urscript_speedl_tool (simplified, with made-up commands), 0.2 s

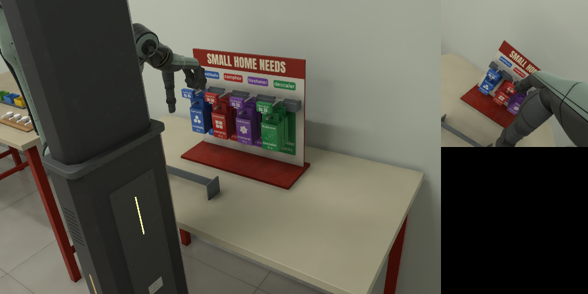R -142 429 1143, 10 99 14, 56 -17 81, 115, tips 19 -13 147, 31 124 150, 8 125 150, -13 48 80. Base. Camera 1522, -4 47 88, 100 9 0

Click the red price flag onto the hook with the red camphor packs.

halt
